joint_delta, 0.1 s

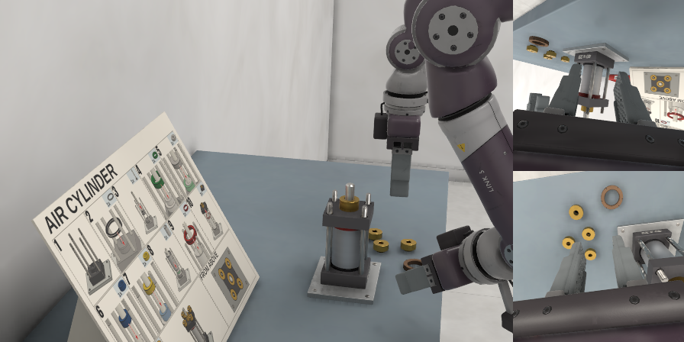R joints -10 36 37 88 2 19 -4, 430 -120 133, -1 1 -100, -21 98 1, 35. L joints 4 52 64 95 -32 -80 -20, 350 90 80, 66 -48 -58, 59 81 0, 42. Torso joints 888. Base. Camera 173 1162 633, 34 -87 -35, -93 -37 1

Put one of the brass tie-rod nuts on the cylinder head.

R532554531480497431461500 L500500500500501499500500 B500500500
